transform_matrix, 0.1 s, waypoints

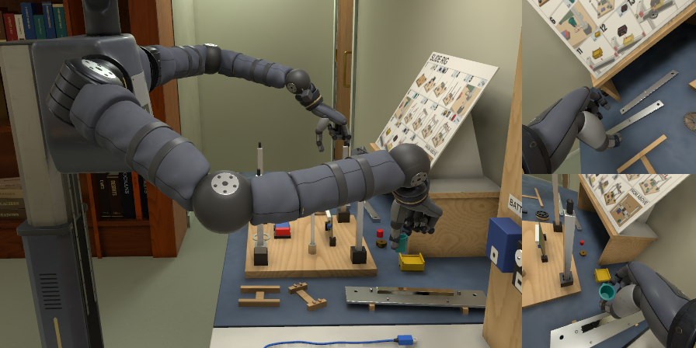R 643 -203 928, -16 14 -98, 69 72 -1, 12, tips 15 28 125, 15 66 126, 6 44 66, -10 41 59, -21 41 54. L 595 345 973, 0 0 -100, -100 3 0, 35, tips 15 -12 124, 15 -81 125, 7 -44 74, -10 -40 66, -21 -39 60. Base. Camera 362 -1112 1362, 1 95 -30, 100 -2 -2
right matrix: -0.705 0.692 -0.157 0.643 0.677 0.722 0.143 -0.203 0.212 -0.005 -0.977 0.928; gripper: 0.012; thumb: 0.015 0.028 0.125; index: 0.015 0.066 0.126; middle: 0.006 0.044 0.066; ring: -0.010 0.041 0.059; little: -0.021 0.041 0.054
left matrix: -0.026 -1.000 0.002 0.595 -1.000 0.026 -0.003 0.345 0.003 -0.002 -1.000 0.973; gripper: 0.035; thumb: 0.015 -0.012 0.124; index: 0.015 -0.081 0.125; middle: 0.007 -0.044 0.074; ring: -0.010 -0.040 0.066; little: -0.021 -0.039 0.060
base: 0.000 0.000 0.000

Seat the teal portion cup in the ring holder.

right matrix: -0.789 0.579 -0.207 0.622 0.566 0.815 0.122 -0.215 0.239 -0.021 -0.971 0.994; gripper: 0.010; thumb: 0.015 0.029 0.124; index: 0.015 0.066 0.125; little: -0.021 0.040 0.054
left matrix: -0.026 -1.000 0.002 0.595 -1.000 0.026 -0.003 0.346 0.003 -0.002 -1.000 0.973; gripper: 0.034
base: 0.000 0.000 -0.001
